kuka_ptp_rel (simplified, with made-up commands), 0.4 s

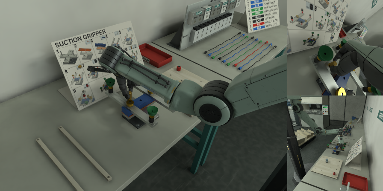R joints 52 35 64 -40 -95 71, 362 -573 78, -12 4 -99, -65 -76 4, 9, tips 19 37 148, 21 76 150, 8 54 76, -13 52 67. Torso joints 749. Base. Camera 611 143 669, -32 -71 -62, -93 36 6

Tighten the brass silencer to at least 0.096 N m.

PTP_REL {A1 3.34, A2 -9.74, A3 16.18, A4 9.68, A5 14.24, A6 -30.96}
GRIP(9.2)
